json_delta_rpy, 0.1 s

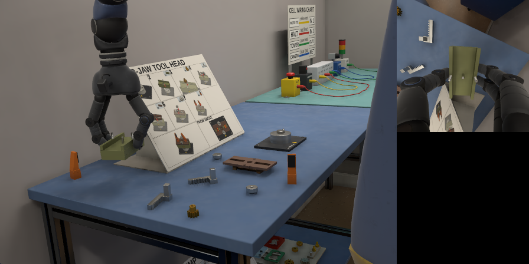R 767 225 975, 0 0 -100, 72 69 0, 52, tips 0 -37 176, 15 37 178, -15 37 178. Camera -172 577 1233, 83 -50 -25, -53 -85 -7

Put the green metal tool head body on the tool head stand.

{"arm": {"position": {"x": -5.5, "y": -3.1, "z": 2.5}, "rotation": {"roll": 0.0, "pitch": 0.1, "yaw": 2.7}, "grip": 0.24}}
